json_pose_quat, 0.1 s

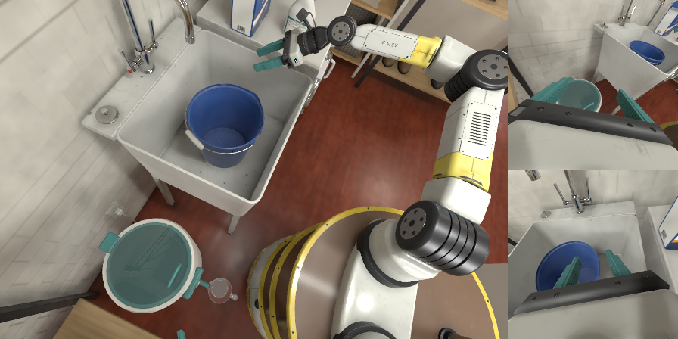R 642 -534 428, 76 22 -61, 28 -96 0, 57. L 523 286 394, 63 -58 -51, -68 -73 0, 110. Camera 477 92 1038, 3 -40 -92, -90 -40 14
{"right": {"position": [0.642, -0.534, 0.428], "rotation": [0.063, -0.888, -0.126, -0.438], "gripper": 0.057}, "left": {"position": [0.523, 0.286, 0.394], "rotation": [0.180, 0.810, -0.318, 0.459], "gripper": 0.110}}

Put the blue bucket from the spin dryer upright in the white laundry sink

{"done": true}
